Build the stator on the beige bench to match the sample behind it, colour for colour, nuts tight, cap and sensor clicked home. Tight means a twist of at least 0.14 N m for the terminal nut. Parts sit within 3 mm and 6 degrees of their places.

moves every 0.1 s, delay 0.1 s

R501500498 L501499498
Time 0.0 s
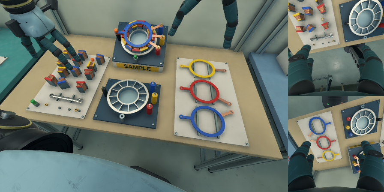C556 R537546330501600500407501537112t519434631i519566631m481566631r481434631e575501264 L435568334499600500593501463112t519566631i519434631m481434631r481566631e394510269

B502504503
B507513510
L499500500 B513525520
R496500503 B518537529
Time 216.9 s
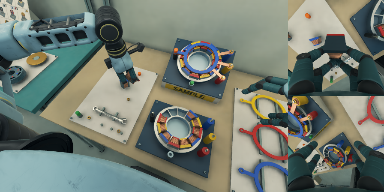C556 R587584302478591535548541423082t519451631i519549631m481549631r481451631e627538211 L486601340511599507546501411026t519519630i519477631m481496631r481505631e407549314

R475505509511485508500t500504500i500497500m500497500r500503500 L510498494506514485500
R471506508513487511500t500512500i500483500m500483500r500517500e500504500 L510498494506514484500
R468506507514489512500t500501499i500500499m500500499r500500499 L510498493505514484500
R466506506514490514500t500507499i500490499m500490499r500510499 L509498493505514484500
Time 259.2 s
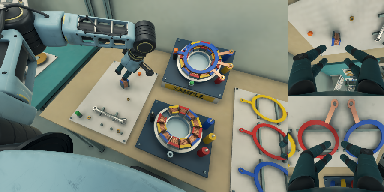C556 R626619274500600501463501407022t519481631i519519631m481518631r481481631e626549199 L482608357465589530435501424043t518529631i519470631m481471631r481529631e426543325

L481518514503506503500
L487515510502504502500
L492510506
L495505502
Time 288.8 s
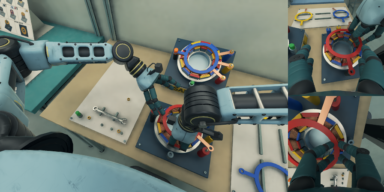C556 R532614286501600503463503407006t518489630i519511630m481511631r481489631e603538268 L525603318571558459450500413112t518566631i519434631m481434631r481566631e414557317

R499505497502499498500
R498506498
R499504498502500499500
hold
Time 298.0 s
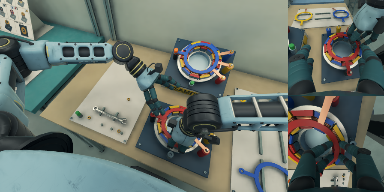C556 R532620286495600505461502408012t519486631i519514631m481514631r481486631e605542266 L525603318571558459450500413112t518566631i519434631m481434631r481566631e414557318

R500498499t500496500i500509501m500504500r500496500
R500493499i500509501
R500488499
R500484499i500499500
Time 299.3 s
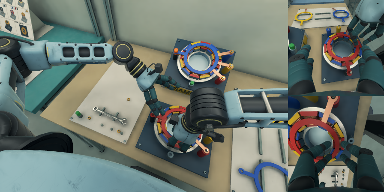C556 R532615286495600505461503408021t519482631i519518631m481518631r481482631e606539265 L525603318571558459450500413112t518566631i519434631m481434631r481566631e414557318

R520489504499500499500
R529487505t500499500i500501500m500501500r500499500
R541490507499500498500
R551494508t500498500i500502500m500502500r500498500
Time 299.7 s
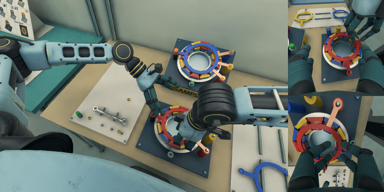C556 R539611288495600504461502408021t519481631i519519631m481518631r481482631e612537259 L525603318571558459450500413112t518566631i519434631m481434631r481566631e414557317

R558498509499500498500
R562500510t500498500i500502500m500502500r500498500
R563500512
R564500513499500498500t500498500i500502500m500502500r500498500
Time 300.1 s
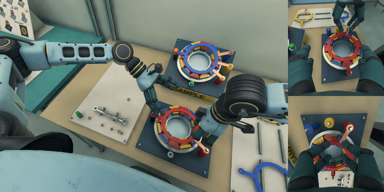C556 R556611291496600503462502408025t519479631i519520631m481520631r481480631e620539246 L525603318571558459450500413112t518566631i519434631m481434631r481566631e413557318

R564499513t500499500
R564499514499500498500
R563502514
R563506514e506504480
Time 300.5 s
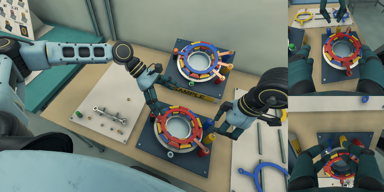C556 R573610295497600502462501408028t519478631i519522631m481521631r481478631e624540238 L525603318571558459450500413112t518566631i519434631m481434631r481566631e413557318

R562510514500500498500e504504485
R562511514e503504489
R562513513500500498500
R561515512
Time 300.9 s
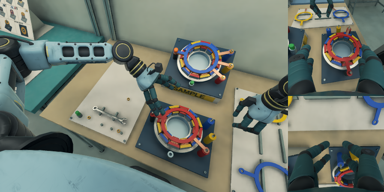C556 R593612300498600502462501408028t519478631i519522631m481522631r481478631e626541232 L525603318571558459450500413112t518566631i519434631m481434631r481566631e413557318

R561515512
R562515513500500498500
R561514513
R561513513
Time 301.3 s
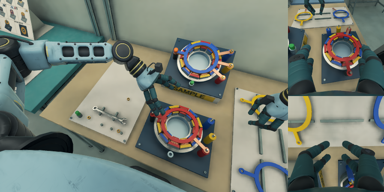C556 R614617304498600501462500408028t519478631i519522631m481522631r481478631e626544231 L525603318571558459450500413112t518566631i519434631m481434631r481566631e413557318

R560512513
R559512513500500498500
R549515512
R538518510
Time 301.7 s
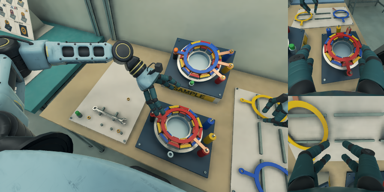C556 R633622308499600500462500408028t519478631i519522631m481522631r481478631e625547236 L525603318571558459450500413112t518566631i519434631m481434631r481566631e413557318

R525517507
R515514505
R507509502
R503504501
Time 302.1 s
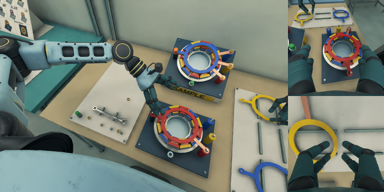C556 R641627311499600500462500407028t519478631i519522631m481522631r481478631e623549240 L525603318570558459450500413112t518566631i519434631m481434631r481566631e413557317

hold
hold
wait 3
R498499499
R498499500
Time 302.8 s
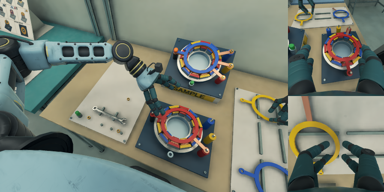C556 R642628311500600501462501407028t519478631i519522631m481522631r481478631e623550240 L525603318570558459450500413112t518566631i519434631m481434631r481566631e413557318

hold
hold
R499499499
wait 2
R498502498
R496506498t500501500i500499500r500501500
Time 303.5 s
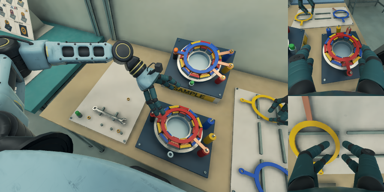C556 R641628311500600501462501408028t519478631i519522631m481522631r481478631e623550240 L525603318570558459450500413112t518566631i519434631m481434631r481566631e413557318

R496510498
R496511498m500498500
R497512499t500505499i500492498m500491498r500508498
R498511499t500501500i500499500m500498500r500501500
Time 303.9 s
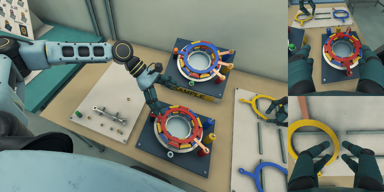C556 R641631311500600501462501408026t519479631i519521631m481521631r481479631e623550240 L525603318570558459450500413112t518566631i519434631m481434631r481566631e413557318

R498510499t500506498i500490497m500490497r500510497
R499507499t500499501i500501501m500502501r500498501
Rr500498501
Rt500498501m500505501
